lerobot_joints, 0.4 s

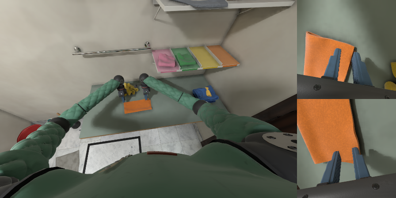R joints 38 23 -56 86 57 -105 138, 703 -72 810, -32 -1 -95, 95 3 -32, 22. L joints 40 29 -58 87 62 -103 -42, 707 144 812, -34 -1 -94, 94 2 -34, 22. Torso joints 855. Base. Head -9 54. Camera 139 -10 1603, 57 -9 -82, -15 -99 0
{"right_j1.pos": 38.4, "right_j2.pos": 22.8, "right_j3.pos": -56.0, "right_j4.pos": 86.4, "right_j5.pos": 56.8, "right_j6.pos": -105.1, "right_j7.pos": 138.1, "right_grip.pos": 20, "left_j1.pos": 39.9, "left_j2.pos": 29.4, "left_j3.pos": -57.6, "left_j4.pos": 87.2, "left_j5.pos": 62.3, "left_j6.pos": -102.8, "left_j7.pos": -41.8, "left_grip.pos": 20, "t1.pos": 854.6, "forward.pos": 0.0, "left.pos": 0.0, "turn_left.pos": 0.0, "pan.pos": -8.6, "tilt.pos": 54.4}

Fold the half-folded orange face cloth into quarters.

{"right_j1.pos": 38.3, "right_j2.pos": 25.9, "right_j3.pos": -57.8, "right_j4.pos": 93.5, "right_j5.pos": 51.1, "right_j6.pos": -99.1, "right_j7.pos": 133.3, "right_grip.pos": 20, "left_j1.pos": 39.5, "left_j2.pos": 31.4, "left_j3.pos": -56.2, "left_j4.pos": 91.9, "left_j5.pos": 58.6, "left_j6.pos": -101.1, "left_j7.pos": -34.5, "left_grip.pos": 20, "t1.pos": 853.5, "forward.pos": 0.1, "left.pos": 0.0, "turn_left.pos": 0.0, "pan.pos": -8.7, "tilt.pos": 54.3}
